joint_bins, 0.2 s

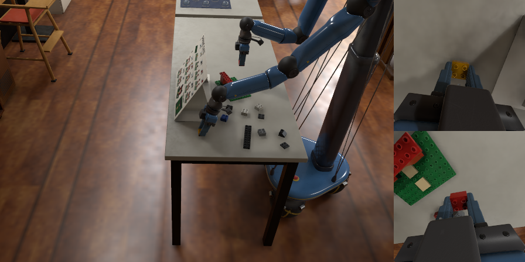R joints -9 6 105 0 -111 9, 460 -158 109, 0 -1 -100, -1 -100 1, 30. L joints 11 37 39 2 -59 -6, 688 325 22, 31 3 -95, 10 -100 0, 30. Torso joints 746. Base. Camera 777 1619 1203, -4 -74 -67, -100 2 4

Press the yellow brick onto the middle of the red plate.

110 140 121 128 122 127 1 128 128 129 128 128 128 0 128 128 128 128
